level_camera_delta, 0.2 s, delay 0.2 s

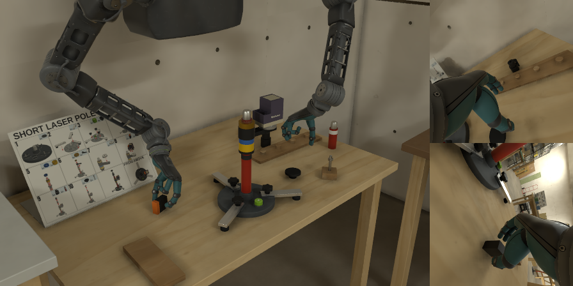R -182 770 1230, -34 84 -42, 78 1 -62, 44, tips 15 17 125, 23 76 126, 7 77 125, -10 40 66. L 286 695 1501, 0 100 0, 80 0 -60, 74, tips 15 -2 125, 24 -92 126, 6 -92 125, -10 -40 66. Base. Camera 805, -1 42 91, 100 2 0

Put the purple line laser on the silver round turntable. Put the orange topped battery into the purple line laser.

R498498496525499479499t500500500i500501500m500500500r500500500 L500500500500500500501t500500500i500499500m500500500r500500499 B500500500
